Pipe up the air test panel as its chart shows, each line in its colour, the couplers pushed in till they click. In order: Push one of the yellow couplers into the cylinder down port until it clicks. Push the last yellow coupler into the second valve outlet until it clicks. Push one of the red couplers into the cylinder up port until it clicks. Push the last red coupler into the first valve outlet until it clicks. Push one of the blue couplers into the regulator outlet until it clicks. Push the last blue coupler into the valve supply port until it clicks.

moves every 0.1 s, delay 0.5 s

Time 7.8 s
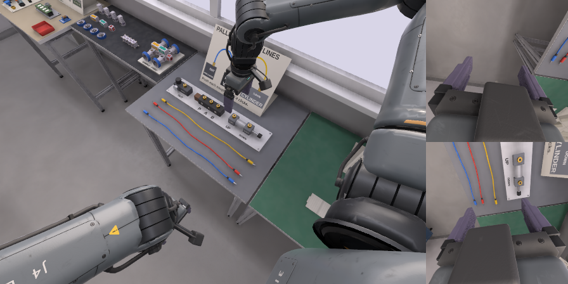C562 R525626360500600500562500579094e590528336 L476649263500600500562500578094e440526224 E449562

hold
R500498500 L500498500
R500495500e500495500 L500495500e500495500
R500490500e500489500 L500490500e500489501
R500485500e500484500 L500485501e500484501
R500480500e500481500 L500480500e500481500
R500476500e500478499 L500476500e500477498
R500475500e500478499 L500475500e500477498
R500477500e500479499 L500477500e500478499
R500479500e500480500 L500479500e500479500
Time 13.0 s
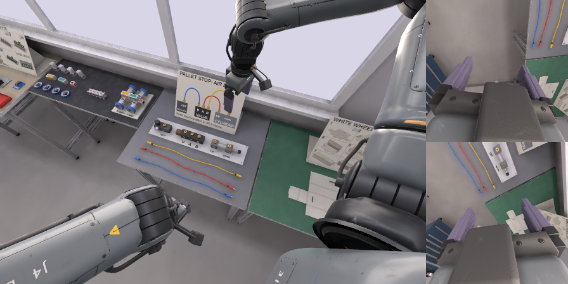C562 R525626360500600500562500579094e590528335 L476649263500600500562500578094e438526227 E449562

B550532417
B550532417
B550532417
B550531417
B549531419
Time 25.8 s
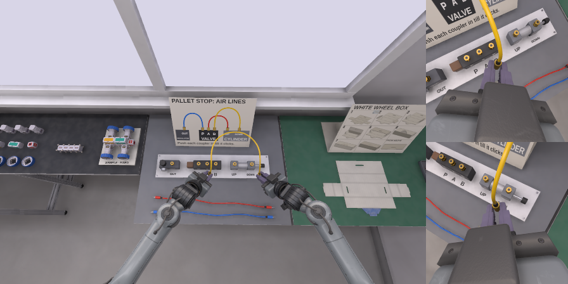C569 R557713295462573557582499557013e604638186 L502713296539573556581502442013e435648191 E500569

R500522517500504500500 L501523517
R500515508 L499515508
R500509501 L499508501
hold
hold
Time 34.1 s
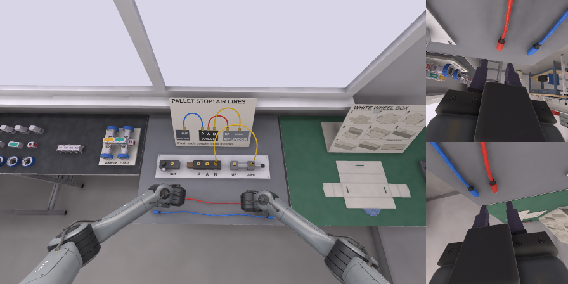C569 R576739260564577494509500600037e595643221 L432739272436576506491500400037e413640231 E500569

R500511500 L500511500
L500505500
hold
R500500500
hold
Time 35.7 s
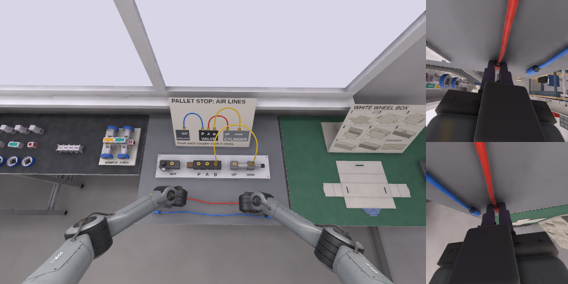C569 R576751260564576496507500600013e589644228 L432751272436576506491500400013e421641236 E500569

R489475500504509512500 L515474497502490487500
R487476501505509513500 L519477496503489486500
R486479502506509514500 L521480496504489486500
R485482503506510514500 L523482495505489486500
R484484503507510514500 L524483495505490485500
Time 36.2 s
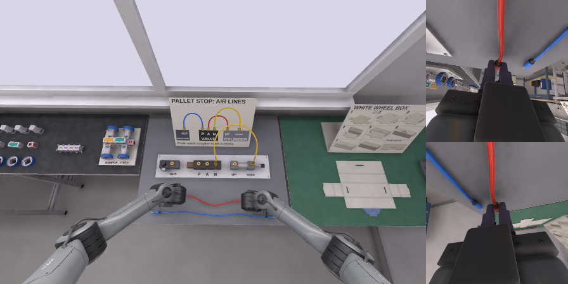C569 R573743260555583492516500599013e595643220 L436743271444583500500501400013e414641229 E500569

R483484503507509514500 L524484496505490485500
R484483503507509514500 L524484496505489485500
R483482504507509514500 L523482496505489485500
R484482503507509514500 L523482496505490485500
R484482503507509514500 L523482497505490485500
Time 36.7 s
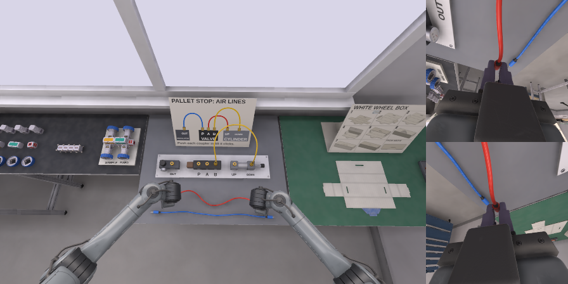C569 R565732261530595494534495594013e598643203 L447732269469595499521506403013e412643212 E500569

R484482504507509514500 L524482497505489485500
R484482504507509514500 L524482497505489485500
R484482504507509514500 L523482498506490486500
R484483506507509514500 L523483500507490486500
R484486510508509513500 L523487505508490486500
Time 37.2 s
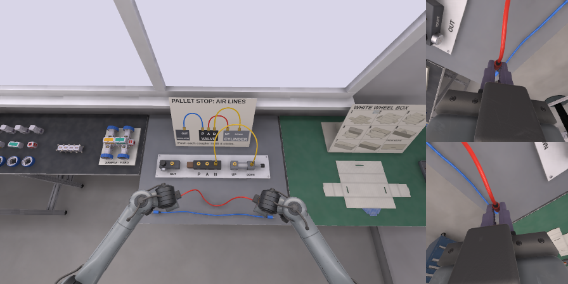C569 R556722263503600504551495586013e595642189 L460722267497600505542506410013e416645196 E500569

R485490514510508512500 L523490510509491487500
R485493517512508511500 L522492515511491488500
R486494519513509511500 L522494518512490488500
R486494520513509511500 L522495520512490489500
R486495520513508510500 L522495520512491489500
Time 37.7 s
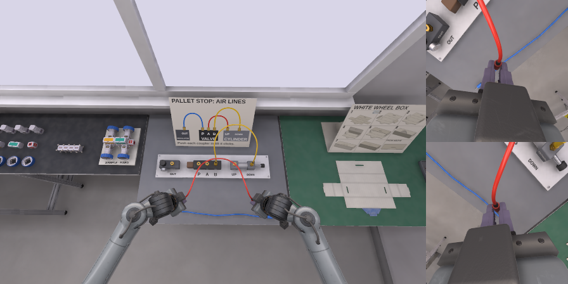C569 R548713266479596519566499575013e591641178 L473713267521596518561502420013e416642185 E500569

R486495520513508510500 L521495520513491489500
R487495520513509510500 L520495520513490489500
R488497521512509509500 L520497521512490490500
R489501525510508508500 L518500525510491492500
R492507533508507506500 L513507533507491494500
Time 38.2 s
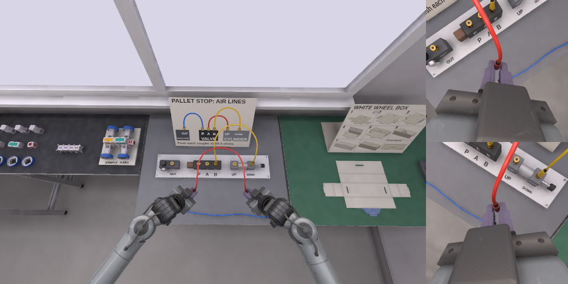C569 R540709277465583544577498564013e590639173 L485709277536583542574502433013e416641182 E500569

R495513539505507503500 L508514539504492496500
R498520542502507501500 L505520543502493498500
R499526542500506501500 L502525543501494500500
R500529537500504500500 L501528536500495500500
R500529527500503500500 L500529527500497500500
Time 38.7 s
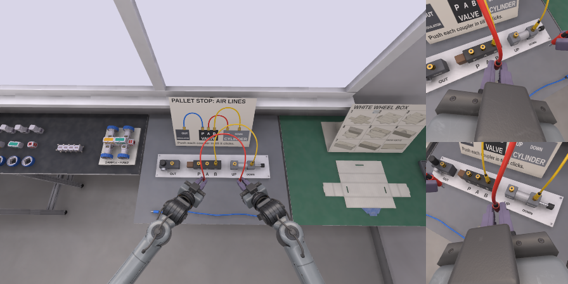C569 R534709290462566565586500551013e581642174 L495709290539566564585500448013e427645183 E500569

R500524515 L500525515
R500517507 L500517507500499500500
R500509502 L500509502
hold
hold
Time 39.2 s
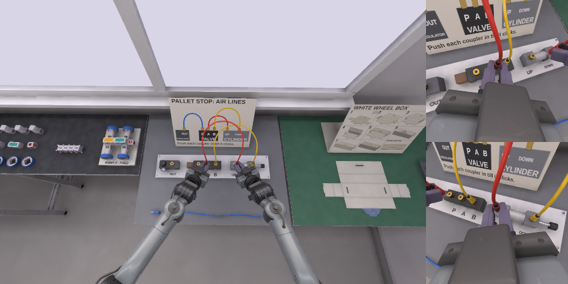C569 R533722310467564569590500543013e573648190 L496721310534564569590500457013e437649198 E500569

hold
hold
R500504500 L500504500
R500508501 L500508500
R500508501 L500509501
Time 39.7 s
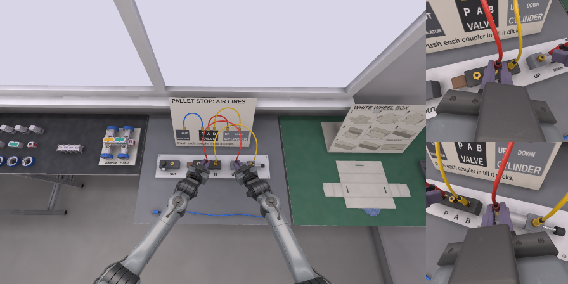C569 R533728313468564570591500542013e571649198 L496728313533564570591500458013e441650204 E500569

R500507500 L500508501
R500507500 L500507500
R500507500 L500507499
R500504501 L500504500
R500502499 L500502500
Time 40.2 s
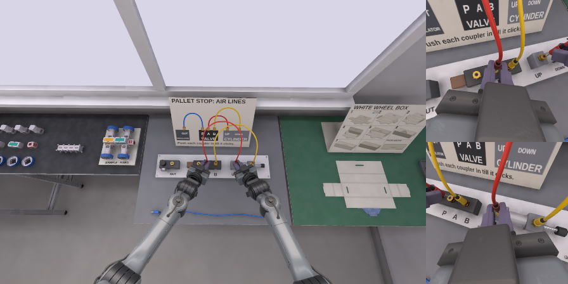C569 R533730313468564570591500542013e571649199 L496730313533564570591500458013e441650205 E500569

hold
hold
R500505499 L500505499
R500508498 L500508498
R500510497 L499510498
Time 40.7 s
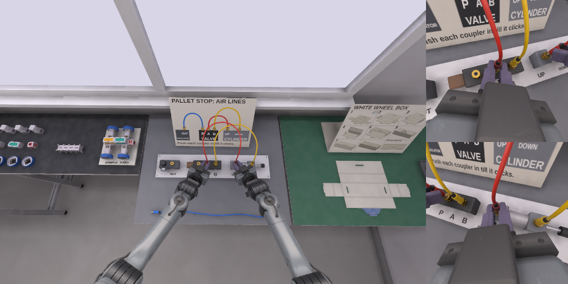C569 R533733313468564570591500542013e571649201 L496733313533564570591500458013e442650207 E500569

R501509496 L499510497
R501511496 L499511496
R501513496 L499512496
R501511495 L499510496
R501509496
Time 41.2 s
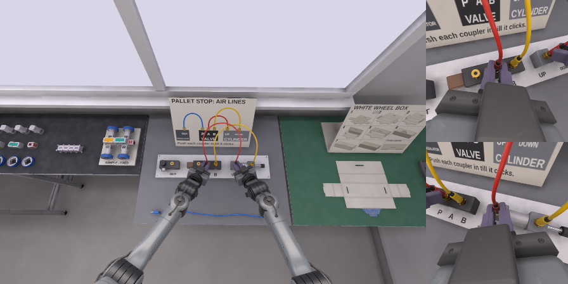C569 R533734313467563570591500542013e570649202 L496735313533563570591500458013e443650208 E500569

R500504497 L499505497
R500499499 L500500499
R499498499 L500499499
hold
L500498499
hold
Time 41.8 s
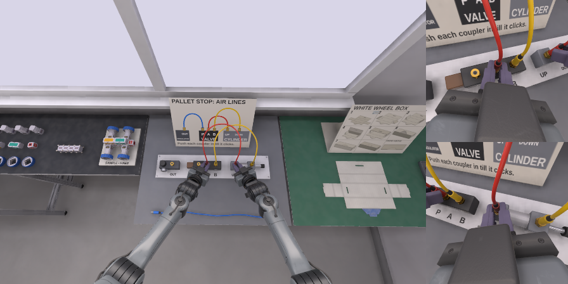C569 R533736313467562571591500542013e570650202 L496736313533562571591500458013e443650208 E500569

R500500499500500500500 L500500499
hold
hold
hold
L500500500
hold
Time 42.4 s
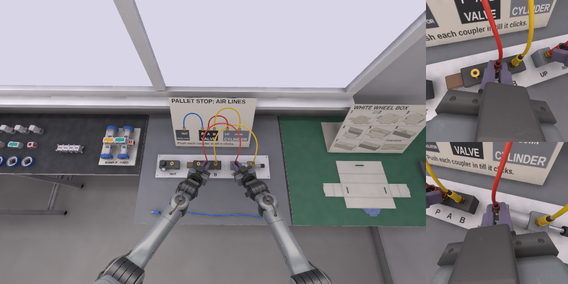C569 R533736313468564570591500542013e570649203 L496736313533564570591500458013e443650209 E500569

hold
hold
R500500500500500500511 L500500499500500500511
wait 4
R501497497 L498498498
R503493493499499500500 L496494494
R507491486498498499500 L491491487498502502500
R512490481496496497500 L484490481496504504500
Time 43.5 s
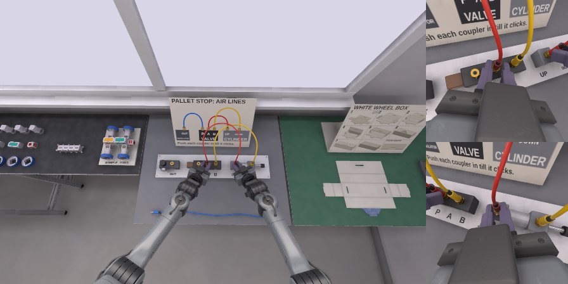C569 R533736313468564570591500542022e570649203 L496736313533564570591500458024e443650209 E500569

R515492478493494495500 L476492477493507505500
R518495478490491493500 L471496476491510507500
R518497479489490492500 L469497478490511509500
R518498479489489491513 L469498479490511510513
R517499479489489491500 L471499479490511510500
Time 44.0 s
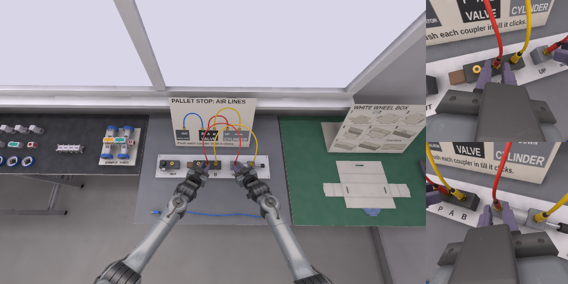C569 R535732309467566568590500544024e574649196 L493733309533566567590501456024e437649202 E500569

R516498480489489490500 L474499480490511510500
R515498482489489490500 L477499483490511511500
R514498484490490490500 L479499485490511512500
R513498486490490489500 L481498486490511512500
R511499486490490488500 L483499487490510512500
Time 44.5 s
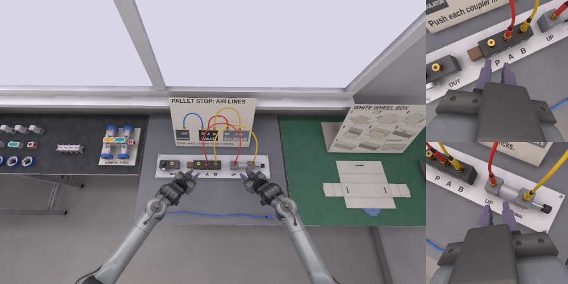C569 R544730298468580550582497557024e584646193 L479731297532580551581505441024e423647198 E500569

R510498487490490488500 L485499488491510512500
R510498488490491488500 L487499489492510513500
R509499489491491487500 L488500489492509514500
R508500489491491487500 L489500490491509514500
R508501488491491487500 L489501489491510513500
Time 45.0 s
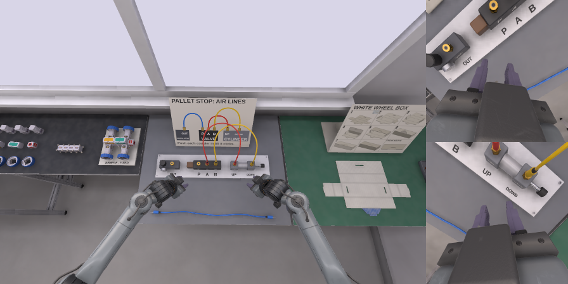C569 R552729288477593528568495573037e592645196 L467730287522593529565508425037e414644200 E500569

R507501488492491487500 L489501489492510513500
R507502487492491486500 L488502487493509514500
R509503485492491486500 L488503487493509514500
R509504484493491486500 L486504486493510515500
R510505482494490486500 L485505484494510515500
